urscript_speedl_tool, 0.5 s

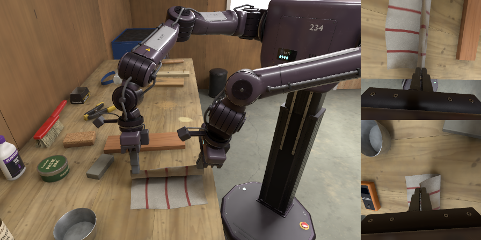R -135 457 486, 2 97 -26, -7 26 96, 2. L 52 453 499, -23 93 29, -7 -31 95, 2. Camera 539, -1 52 85, 100 1 0

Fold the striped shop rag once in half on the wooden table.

speedl(in_tool([0.000, -0.071, 0.101, 0.17, 0.00, 0.00]), a=5) # right
rq_move(255) # right
speedl(in_tool([-0.007, -0.128, 0.041, -0.24, 0.00, -0.05]), a=5) # left
rq_move(255) # left
